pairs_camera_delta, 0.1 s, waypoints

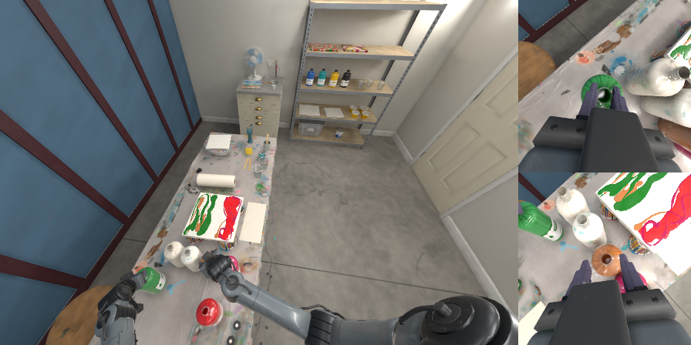R -229 389 775, -44 28 85, 63 -57 52, 54. L -538 465 778, -27 17 95, 88 -35 31, 27. Base. Head -36 48. Camera 1078, 0 -67 -74

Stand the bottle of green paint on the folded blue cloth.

R: position x=+0 y=+0 z=+0 rotation rx=+0.1 ry=-0.1 rz=-0.2 | L: position x=+0 y=-7 z=-7 rotation rx=-0.3 ry=-0.4 rz=+0.1 grip=-27 | base forward=+0 left=+0 turn_left=+0.0 | head pan=+0.2 tilt=+0.1
